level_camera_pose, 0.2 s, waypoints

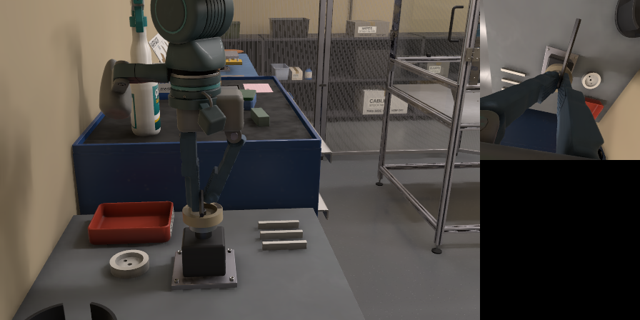R -56 276 607, 0 100 1, -100 0 -5, 4. Camera 392, 0 34 94, 100 0 0
R486569402500600501400500495004

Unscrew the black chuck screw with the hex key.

R487569402500600500414500450000
